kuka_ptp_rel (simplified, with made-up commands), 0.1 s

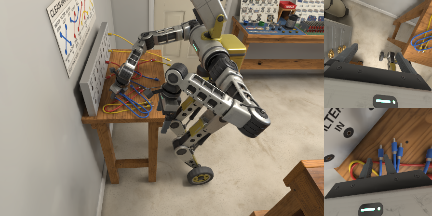R joints 79 1 -94 68 55 -90 108, 543 -10 824, 37 -29 -88, -62 -78 0, 34. L joints 116 91 -93 124 -83 100 -146, 337 380 1011, 20 0 -98, 0 -100 0, 110. Torso joints 355. Base. Camera 442 920 1590, -14 -71 -69, -99 15 4

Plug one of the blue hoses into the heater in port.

R: PTP_REL {A1 -0.85, A2 -0.27, A3 0.98, A4 -2.49, A5 0.88, A6 0.13, A7 0.59}
R: GRIP(28.6)
L: PTP_REL {A1 0.02, A2 0.10, A3 0.02, A4 0.03, A5 0.01, A6 0.01, A7 -0.06}
